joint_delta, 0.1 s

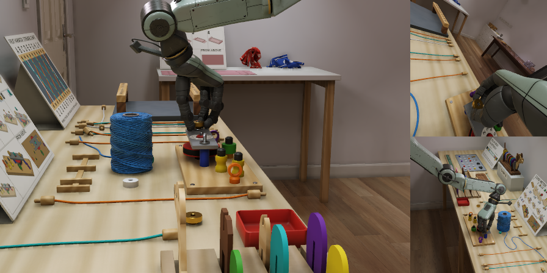R joints -9 42 36 -22 -107 141, 627 -7 83, 0 0 -100, -69 -72 0, 20, tips 19 37 148, 31 76 150, 8 77 148, -13 49 71. Torso joints 784. Camera 514 1228 318, 7 -97 -21, -100 -8 1

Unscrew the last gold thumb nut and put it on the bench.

R490459579462493418485t502525492i498486496m500493498r500500499
